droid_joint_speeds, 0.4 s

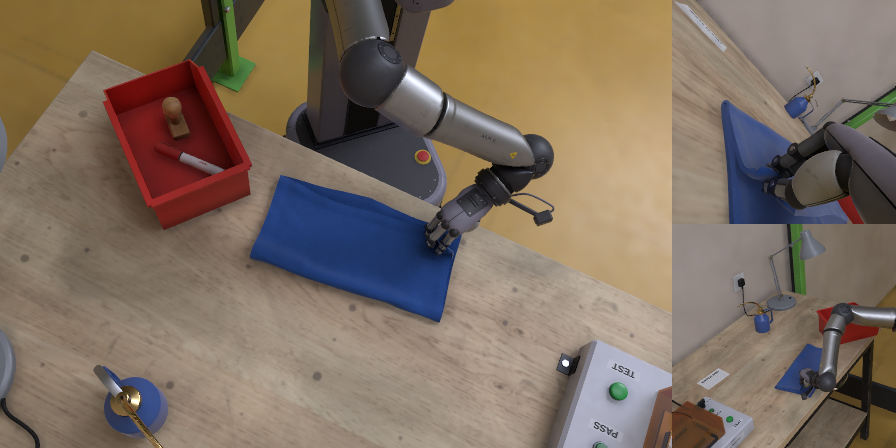R joints 104 18 57 91 -113 -112 142, 530 -147 30, 11 -41 -91, 25 -87 42, 1, tips 11 29 105, 19 41 105, 4 43 106, -10 38 103. Torso joints 755. Camera 824 -495 1054, -34 18 -92, 33 94 6

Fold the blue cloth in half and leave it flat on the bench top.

[0.00, 0.00, 0.00, 0.00, 0.00, 0.00, 0.00, 0.47, -0.005, -0.106, 0.021, 0.004, 0.098, 0.012, -0.002, 0.076, 0.008, -0.002, 0.070, 0.001, 0.000]
